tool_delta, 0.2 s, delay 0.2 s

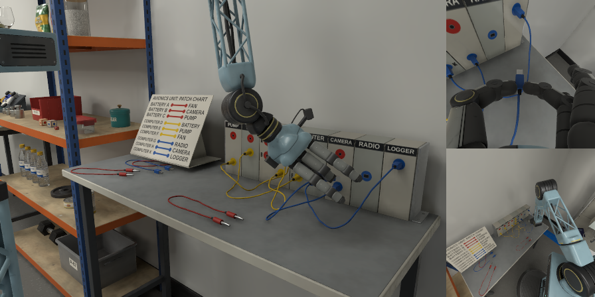R 254 278 827, 77 64 5, 15 -10 -98, 9, tips 0 -18 158, 30 94 177, 0 14 160, -30 94 176. Base. Camera 412, 0 24 97, 100 1 0

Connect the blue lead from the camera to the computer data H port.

R508442478530503478491t500520486m500469478 B500500500
